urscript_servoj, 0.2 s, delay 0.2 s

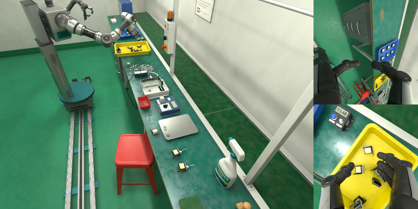R joints 52 45 -24 80 -128 94 -91, 684 -404 894, 39 5 -92, 20 -98 3, 55, tips 0 -37 145, 23 35 146, 0 35 146, -23 35 146. L joints 35 51 -2 105 -108 98 -15, 567 359 971, 46 -35 -82, 66 -49 57, 24, tips 0 22 129, 23 -98 134, 0 -20 130, -23 -102 130. Torso joints 605. Base. Camera -409 -2045 1639, 49 56 -67, 76 -65 0
servoj([0.9070, 0.7777, -0.4268, 1.4021, -2.2260, 1.6458, -1.5898]) # right
rq_move(144) # right
set_thumb([0.000, -0.037, 0.145]) # right
set_index([0.023, 0.035, 0.146]) # right
set_middle([0.000, 0.035, 0.146]) # right
set_ring([-0.023, 0.035, 0.146]) # right
servoj([0.6088, 0.8821, -0.0399, 1.8280, -1.8802, 1.7069, -0.2556]) # left
rq_move(207) # left
set_thumb([0.000, 0.022, 0.129]) # left
set_index([0.023, -0.098, 0.134]) # left
set_middle([0.000, -0.020, 0.130]) # left
set_ring([-0.023, -0.102, 0.130]) # left
set_torso([0.605])
set_base([0.000, 0.000, 0.0000])

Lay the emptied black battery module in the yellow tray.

servoj([0.7768, 0.8686, -0.3331, 1.6390, -2.1941, 1.5552, -1.4139]) # right
set_index([0.023, 0.036, 0.146]) # right
set_middle([0.000, 0.036, 0.146]) # right
set_ring([-0.023, 0.036, 0.146]) # right
servoj([0.6103, 0.8818, -0.0418, 1.8268, -1.8818, 1.7076, -0.2555]) # left
set_thumb([0.000, 0.022, 0.130]) # left
set_index([0.023, -0.102, 0.129]) # left
set_middle([0.000, -0.019, 0.130]) # left
set_ring([-0.023, -0.103, 0.130]) # left
set_base([0.000, 0.000, 0.0001])
